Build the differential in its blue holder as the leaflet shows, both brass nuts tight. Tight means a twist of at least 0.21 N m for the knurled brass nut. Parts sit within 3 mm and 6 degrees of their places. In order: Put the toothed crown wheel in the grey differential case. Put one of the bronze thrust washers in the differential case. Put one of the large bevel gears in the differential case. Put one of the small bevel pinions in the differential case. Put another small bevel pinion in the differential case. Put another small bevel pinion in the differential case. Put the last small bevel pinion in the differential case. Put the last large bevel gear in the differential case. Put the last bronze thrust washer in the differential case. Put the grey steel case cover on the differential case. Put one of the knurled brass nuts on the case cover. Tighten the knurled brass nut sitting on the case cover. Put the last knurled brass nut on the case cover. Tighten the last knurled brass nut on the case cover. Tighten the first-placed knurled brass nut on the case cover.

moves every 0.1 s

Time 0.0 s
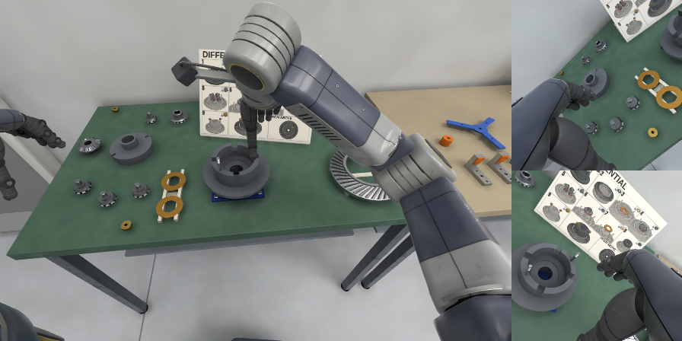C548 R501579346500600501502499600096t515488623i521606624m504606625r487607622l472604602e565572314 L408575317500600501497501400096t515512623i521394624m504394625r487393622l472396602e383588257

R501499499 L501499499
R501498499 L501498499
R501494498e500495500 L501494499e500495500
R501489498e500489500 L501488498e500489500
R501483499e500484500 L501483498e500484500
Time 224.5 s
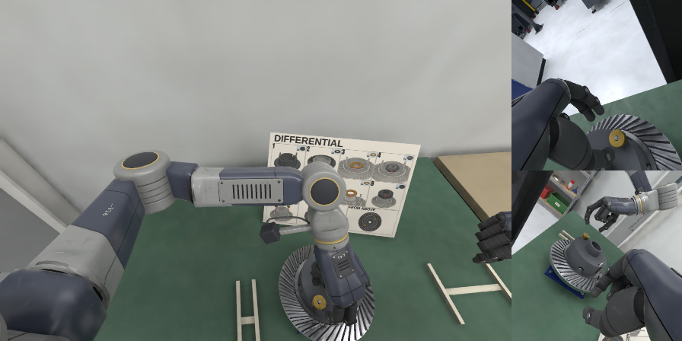C548 R618621298466594496407466485005t515532624i516561625m507543574r490541566l479539560e630571239 L535628282501600499457501590043t515482625i524424625m506424626r490459566l479461559e452583316

L498508500500460500500t500497499i500501500m500502499r500500501l500500501e466505498
L498508500500454499500t501487497i500507499m500507498r500500499l500500499e468501497
L498509499501454500500t499505501i500500501m500499501r500500501l500500501e474501497
L499509498500455500500m500499501e483516492
L500508498500461499500e490523490
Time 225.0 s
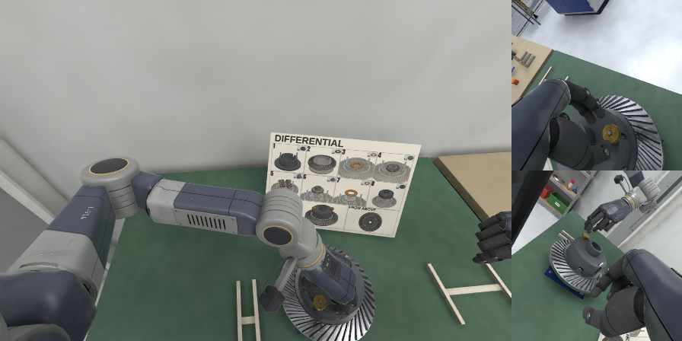C548 R619620298466594497407466485005t515532624i516561625m507543574r490541566l479539560e630571239 L535632282501600500405501531033t515476624i524428626m506428625r490459566l479461559e438587313

L500508498500478499500
L500509499
L499512500500499500500
L499513500
L499510499
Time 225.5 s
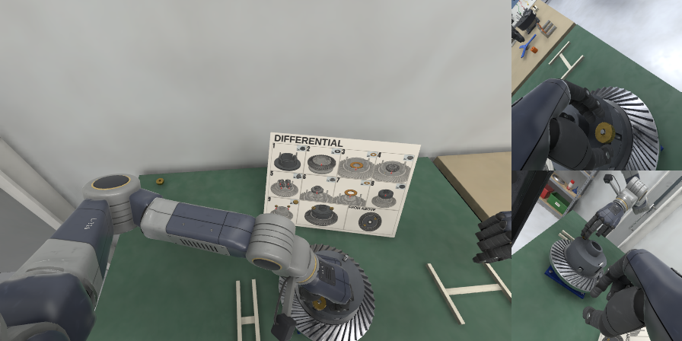C548 R618620298466594496407466485005t515532624i516561625m507543574r490541566l479539560e630571240 L536638282502600500401502512037t515479624i523427626m506427625r490459566l479461560e436594310

L499506498
hold
hold
Lt500499500i500503499m500501500
Lt500490500i500506499m500510500
L498500499t500489500i500506500m500511500
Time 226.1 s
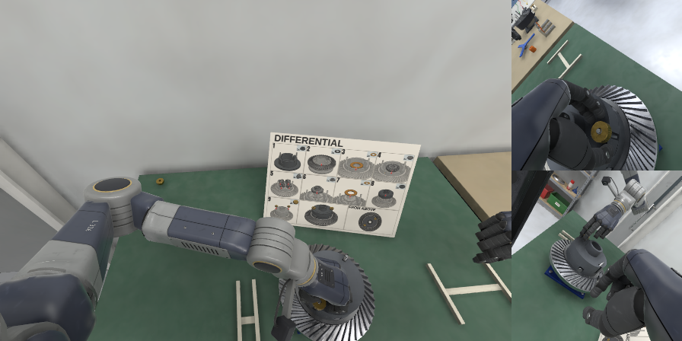C548 R618620298466594496407466485005t515532624i516561625m507543574r490541566l479539560e630571240 L536640282501600500401501512032t515477624i523430625m506429625r490459566l479461560e436594310

L498500499500502500500t500494500m500505500
L495500499500515500500t500502500i500504500
L492500499500530500500t501500500m500502499
L490500501500536500500t502487496i499507498m500510497r500500498l500500499
L490500503500537500500t503472490i498515495m499518493r500500497l500500497
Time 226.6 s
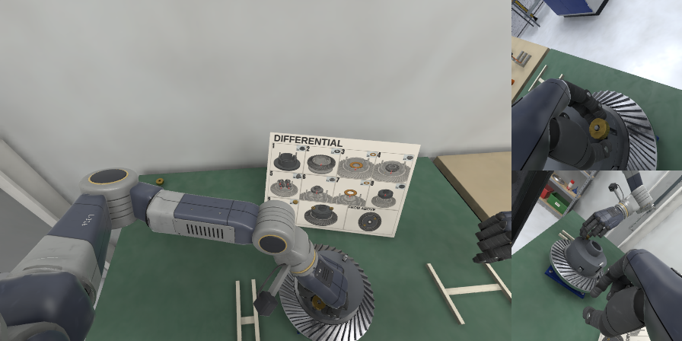C548 R618621298466594496407466485005t515532624i516561625m507543574r490541566l479539560e630571239 L533640282502600500411502546024t515470624i524432626m506431627r490459566l479461560e435590312

L491500503500538501500t504465484i497521493m499524490
L493500503500539501500t503472487i497523492r500500497l501500497
L494500503500539501500t501474488i497525492r499500497l501499498e533494505
L496500503500536501500t498476488m503524489l501499498e535490505
L495500501500523501500t495478489i496525491m504522490r500500497l500500498e524494502
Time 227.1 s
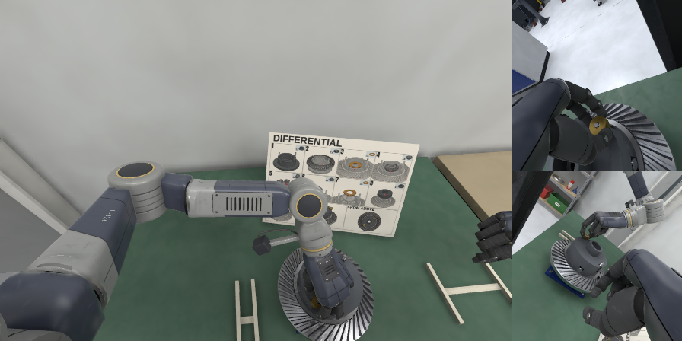C548 R618620298466594497407466485005t515532624i516561625m507543574r490541566l479539560e629571239 L533640284502600498460502591014t523461622i526430626m502433626r490459561l479460555e449588314

Lt493479490i495524492l500500498
Lt491480490i495523492m502520491r500499497l500500498
L491500501501502502500t490482492i495522493m502519492r500499497l500499498
L492500500t495487495i497517495m502515494r500500498
L496500496501501502500t498496499i499506499m502505499r500501501l500500501
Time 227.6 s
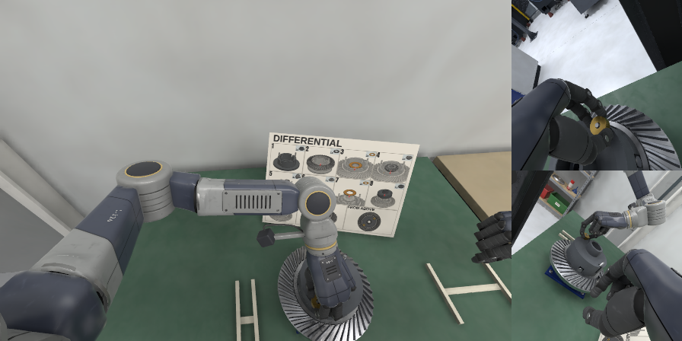C548 R618621298466594497407466485005t515532624i516561625m507543574r490541566l479539560e629571240 L534640284502600498465502594015t523461622i525430626m502433626r490459557l479459552e451588315

L500500492501500501500t501501500i500499500m501499500
L500499492501500501500t500501500i500497500m501497500
L499498493500499501500t499501499i500495500m500495500
L500492495500497500500t500501499i500494500m500495500
L500485497500495500500t496514501i499492500m501491500r500500503l500500502
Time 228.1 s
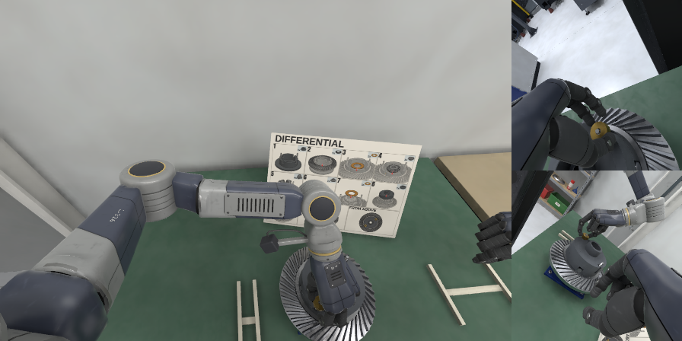C548 R619620298466594497407466485005t515532624i516561625m507543574r490541566l479539560e630571239 L535639282501600499463501593025t524468623i526426626m503429626r490460559l478460554e453587314

L500479499500493500500t492517501i499496499m502494499r500500504l500500503
L499477499500491500500t492514501i499499499m503497499r500501503e494489504
L498479499500491500500t495506500r500500502e494488504
L498483500500492500500i499501500r500500502l500500502
L499490499r500499503
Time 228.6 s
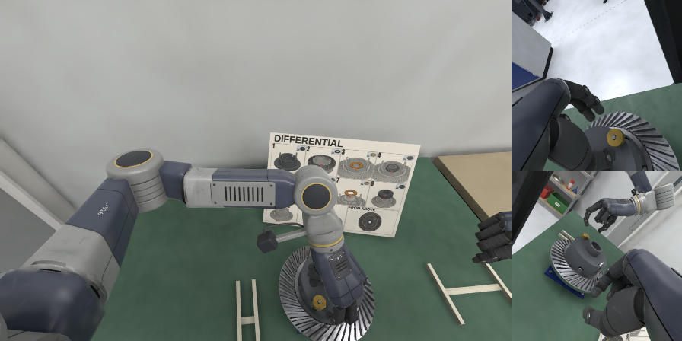C548 R618621298466594496407466485005t515532624i516561625m507543574r490541566l479539560e630571239 L535628282501600499449501586045t516483624i524423625m506424625r490460563l478460557e450582316

Lr500500502
Lr500500502l501501502
hold
L497499501500499500500
L490499506500494500500
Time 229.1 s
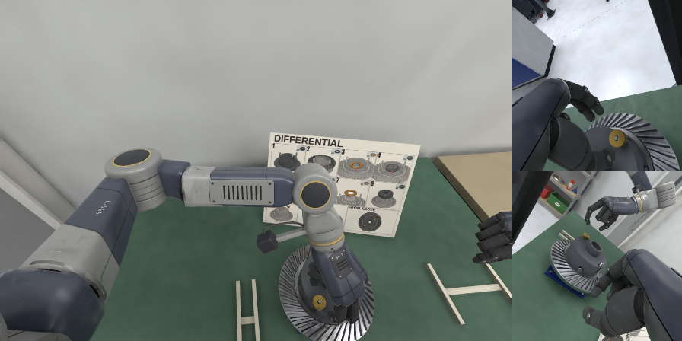C548 R618621298466594496407466485005t515532624i516561625m507543574r490541566l479539560e630571239 L535627282501600499448501585045t516483624i524423625m506424625r490460566l479461560e449582316

L481498514500488500500
L470498522500482500500e455501495
L461498529500477500500e443499490
L457498533500473500500e439500483
L457499535500472500500e441501477
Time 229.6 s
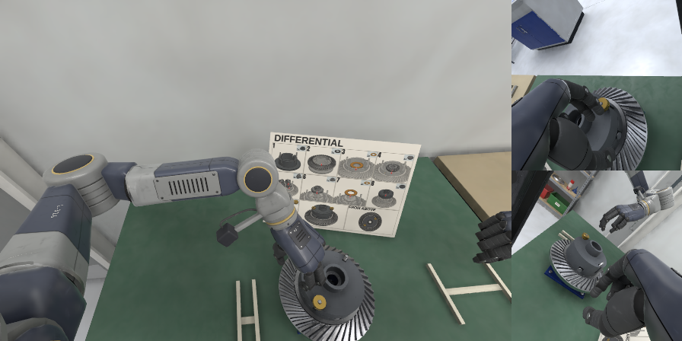C548 R618620298466594496407466485005t515532624i516561625m507543574r490541566l479539560e630571239 L519626295502600499421502561045t516483624i524423625m506424625r490460566l479461560e424582311

L457501536500473500500e447500473
L458503537500473500500
L458507537500472500500
L458510536500473500500
L457510534501473501500e469501468
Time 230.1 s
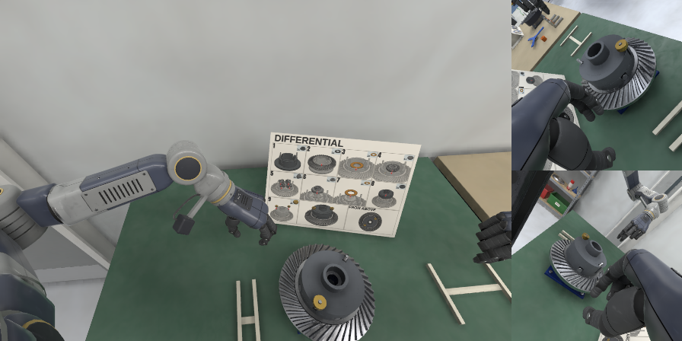C548 R619620298466594497407466485005t515532624i516561625m507543574r490541566l479539560e630571240 L496629315502600500401502513045t516483624i524423625m506424625r490460566l479461560e399585293

L457511533501473501500e473499469
L457511533500473500500e478501470
L458511533500473500500
L457511534500473500500
L457512535500473500500
